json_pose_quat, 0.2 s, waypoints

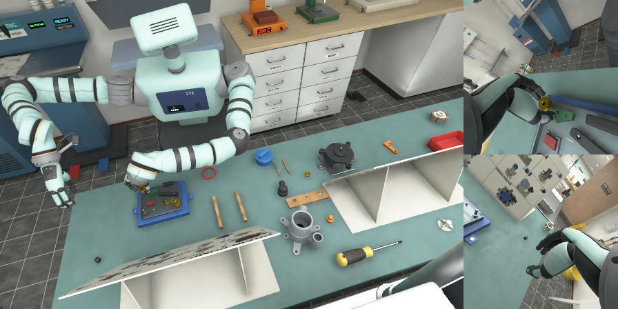R 529 -318 154, 0 0 -100, 99 17 0, 35, tips 12 16 105, 18 63 105, 3 63 106. L 458 -156 57, 0 1 -100, 47 88 1, 36, tips 13 -15 105, 18 -63 105, 3 -63 106. Base. Camera 973 164 738, -67 0 -74, 9 99 -8
{"right": {"position": [0.529, -0.318, 0.154], "rotation": [0.001, -0.645, -0.764, 0.001], "gripper": 0.035, "thumb": [0.012, 0.016, 0.105], "index": [0.018, 0.063, 0.105], "middle": [0.003, 0.063, 0.106]}, "left": {"position": [0.458, -0.156, 0.057], "rotation": [0.001, -0.240, -0.971, -0.006], "gripper": 0.036, "thumb": [0.013, -0.015, 0.105], "index": [0.018, -0.063, 0.105], "middle": [0.003, -0.063, 0.106]}, "base": [0.000, 0.000, 0.000]}

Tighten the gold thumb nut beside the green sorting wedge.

{"right": {"position": [0.529, -0.319, 0.153], "rotation": [0.000, -0.645, -0.764, 0.002], "gripper": 0.034, "thumb": [0.013, 0.015, 0.105], "middle": [0.003, 0.064, 0.106]}, "left": {"position": [0.458, -0.157, 0.058], "rotation": [0.000, -0.033, -0.999, -0.001], "gripper": 0.035, "thumb": [0.013, -0.014, 0.104]}, "base": [0.000, 0.000, 0.001]}
